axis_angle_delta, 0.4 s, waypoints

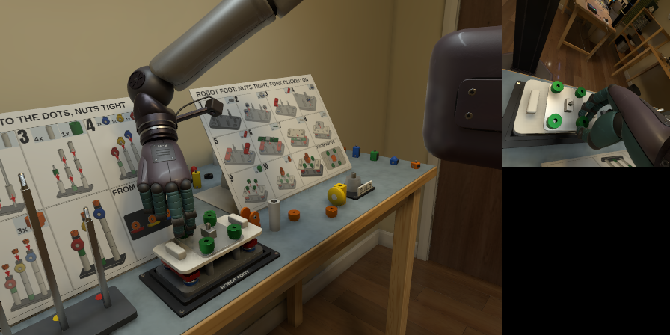R 494 155 77, 0 0 -100, -90 43 0, 14, tips 15 32 124, 24 60 125, 6 61 125, -10 40 64, -22 39 58. Base. Camera 54 396 329, 71 -63 -31, -68 -73 -6

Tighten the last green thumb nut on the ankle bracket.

position: -0.2 -0.1 0.0; rotation: 0.00 0.01 -1.00 16.7; gripper: 0.0; thumb: 0.3 2.2 -0.8; index: -0.2 -1.2 -0.5; middle: -0.1 -1.0 -0.4; ring: 0.0 0.0 -0.4; little: 0.1 0.1 -0.3
base: 0.0 0.0 0.0
